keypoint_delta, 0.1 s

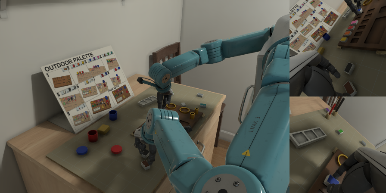R 82 504 865, -11 99 -5, 54 10 83, 6, tips 15 31 124, 16 59 125, 7 45 64. L 4 498 552, 0 100 0, 50 0 -87, 25, tips 15 -19 124, 15 -75 125, 6 -44 74. Base. Camera 554, 0 45 89, 100 0 0

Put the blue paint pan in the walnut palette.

R500501500503501506497500495t502519494i503482493m500500500 L500500500t500501500i500500500m500500500
